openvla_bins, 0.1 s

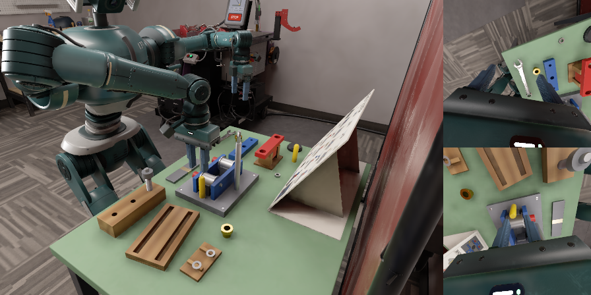R -61 47 736, 1 86 50, -84 -27 47, 30. L 74 -220 1125, -2 87 49, 41 45 -79, 87. Base. Camera 522, 1 -87 -49

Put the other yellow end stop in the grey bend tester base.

123 125 132 133 129 126 81 135 135 119 127 122 125 189 128 128 128
